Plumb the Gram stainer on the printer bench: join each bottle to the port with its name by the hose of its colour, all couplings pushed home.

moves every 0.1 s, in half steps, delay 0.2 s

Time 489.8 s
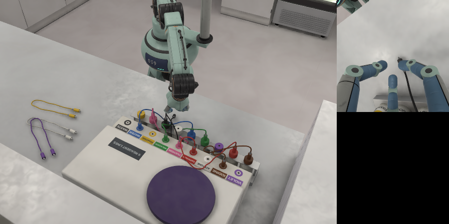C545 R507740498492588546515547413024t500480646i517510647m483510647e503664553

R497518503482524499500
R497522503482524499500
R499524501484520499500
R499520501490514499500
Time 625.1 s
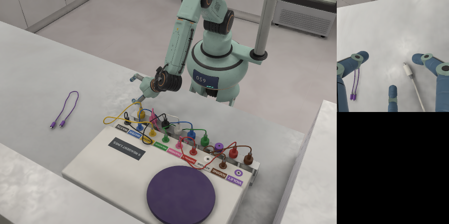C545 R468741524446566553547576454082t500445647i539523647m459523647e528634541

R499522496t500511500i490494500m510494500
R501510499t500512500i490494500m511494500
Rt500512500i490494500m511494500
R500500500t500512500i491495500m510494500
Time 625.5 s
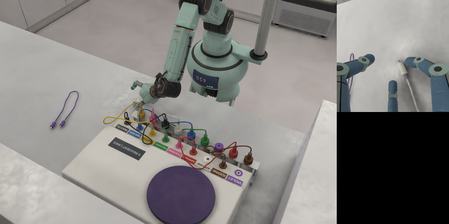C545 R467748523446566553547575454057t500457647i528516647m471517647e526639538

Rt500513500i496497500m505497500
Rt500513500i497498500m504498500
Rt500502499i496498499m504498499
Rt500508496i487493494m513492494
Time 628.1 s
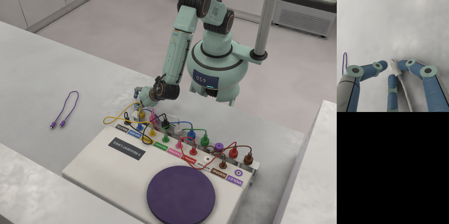C545 R467753523448568551549573452022t500480647i517509647m483509646e525641537

Ri499502500m502502500
Ri499502500
Rm501503500
hold
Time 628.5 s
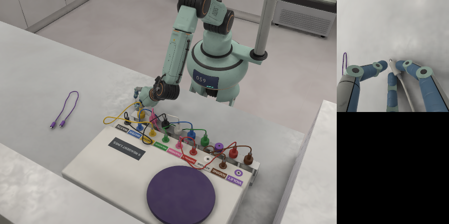C545 R467753523448568551549573452018t500480647i514507648m486507648e525641537

Ri500502501
Rm500503501
Ri501502501
hold
Ri502503501m499503501
Rt500504500i493498498m507497499
Rt500506500i487494493m513494493
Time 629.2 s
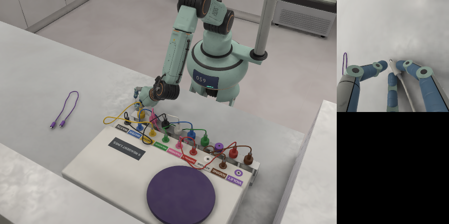C545 R467753523448568551549573452018t500480647i514507648m486507648e525641537

hold
Ri488496494m511496494
Ri489500496m509499496
hold
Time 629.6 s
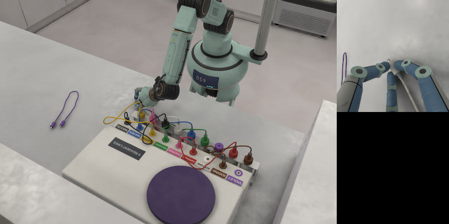C545 R467753523448568551549573452011t500486647i513503647m488504646e525641537

hold
hold
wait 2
R500496500
R501490499
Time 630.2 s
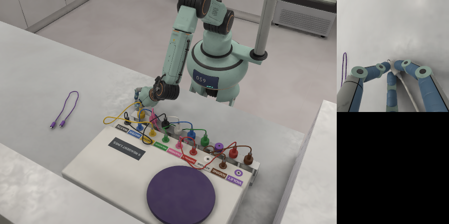C545 R467753523448568551549573452011t500486647i513504647m488504647e525641537

R503478500497500503500
R503466500494500503500
R506444500490502504500
R511424500487502507500
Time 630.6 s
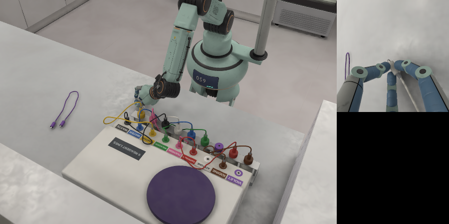C545 R467749523447568550548573451011t500486647i513504647m488504647e526639538

R520416500485502510500
R524414498482502510500
R528414497482502510500
R532416495480504512500
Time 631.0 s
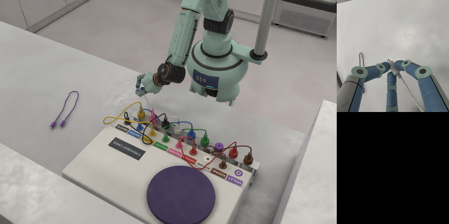C545 R470733522443570543543570443011t500486647i513504647m488504647e532627547

R537420491478504512500
R539424485473502510500
R541430478473502510500
R542430474472502509500
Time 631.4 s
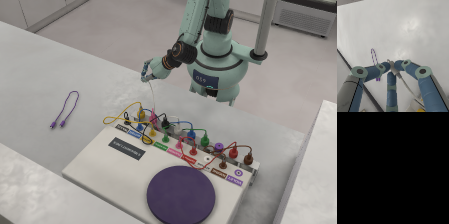C545 R477715520438572532537563431011t500486647i513504647m488504647e541615560

R543434472470502508500
R542436471470502508500
R543436467469502506500
R543438464468502505500
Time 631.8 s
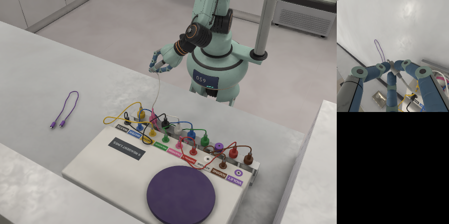C545 R487700514433573517532548418011t500486647i513504647m488504647e549608572

R545440460466502503500
R543442456467502502500
R542446454467504499500
R540450453466506498500
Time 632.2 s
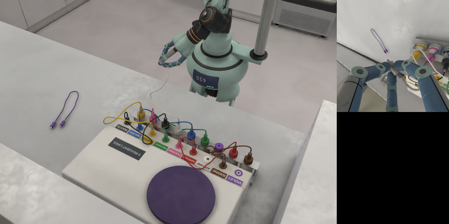C545 R497686505431572500529527408011t500486647i513504647m488504647e554605582

R539456451466508498500
R537460450467508496500
R533464446469510495500
R527466443469512495500
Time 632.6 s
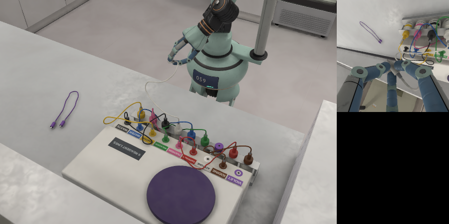C545 R506675495431571485524503403011t500486647i513504647m488504647e556604586

R525472443470512493500
R526476442470512491500
R525482440470514491500
R522486440472516492500
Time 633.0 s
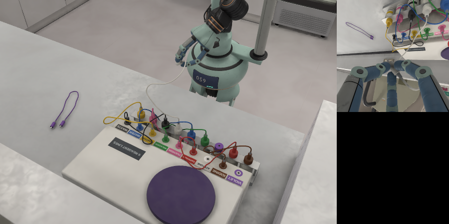C545 R512668482433570475514479403011t500486647i513504647m488504647e556604583

R523490436473516490500
R523496433472516489500
R523500433472516489500
R522502432472516489500
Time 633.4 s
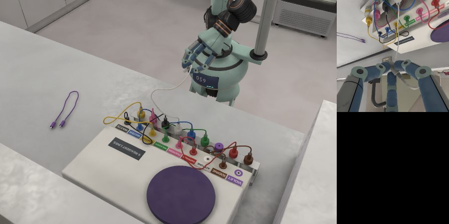C545 R517666468435569469500459409011t500486647i513504647m488504647e557607574

R522506429473518488500
R523512428476518488500
R524522426476516488500
R524532423477516489500
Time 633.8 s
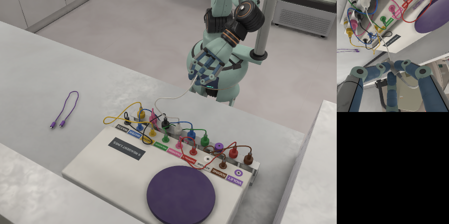C545 R522666452436568464483442420011t500486647i513504647m488504647e558611563

R524538426477516489500
R526542427477516489500
R530548432477516486500
R530556440480518486500
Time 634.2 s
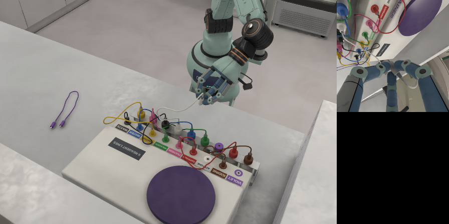C545 R528674436438568461467432434011t500486647i513504647m488504647e561620548

R528566454484518488500
R524574467489514489500
R517574480496510493500
R511570489501506496500
